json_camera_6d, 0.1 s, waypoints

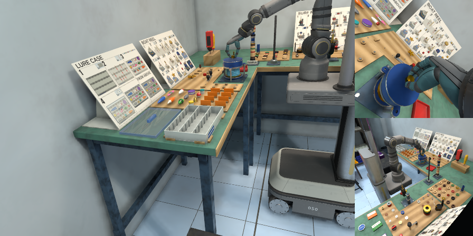R 301 -340 1358, 8 90 43, -92 -10 39, 13, tips 13 25 104, 20 50 105, 5 50 105. Base. Camera 1223, -11 -90 -42
{"arm": {"position": [0.301, -0.340, 1.358], "rotation": [-0.394, 0.423, -0.816, -0.915, -0.103, 0.389], "gripper": 0.013, "thumb": [0.013, 0.025, 0.104], "index": [0.020, 0.050, 0.105], "middle": [0.005, 0.050, 0.105]}, "base": [0.000, 0.000, 0.000]}

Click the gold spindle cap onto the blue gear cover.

{"arm": {"position": [0.300, -0.342, 1.356], "rotation": [-0.386, 0.423, -0.820, -0.919, -0.098, 0.382], "gripper": 0.000, "thumb": [0.013, 0.040, 0.099], "index": [0.019, 0.045, 0.102], "middle": [0.005, 0.043, 0.102]}, "base": [0.001, -0.001, -0.001]}
